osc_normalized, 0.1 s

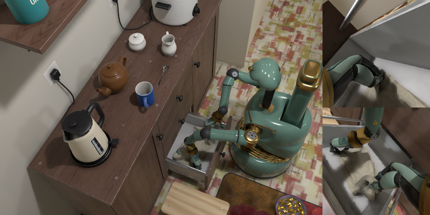R 316 105 252, -24 8 -97, 94 25 -21, 0, tips 12 34 106, 17 41 105, 2 39 106. L 335 313 118, 5 7 -100, 88 -47 1, 0, tips 14 -34 103, 17 -47 104, 3 -47 105. Camera 16 1059 2068, 30 -46 -84, -90 -42 -10

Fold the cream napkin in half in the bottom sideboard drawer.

[0.000, 0.000, 0.000, 0.000, 0.000, 0.000, 1.00, 0.000, 0.000, 0.000, 0.000, 0.000, 0.000, 0.000, 0.000, 0.000, -0.001, -0.002, -0.002, 0.008, -0.023, 0.007, 0.88, 0.000, 0.007, 0.000, 0.000, 0.000, 0.000, 0.000, -0.007, 0.000]
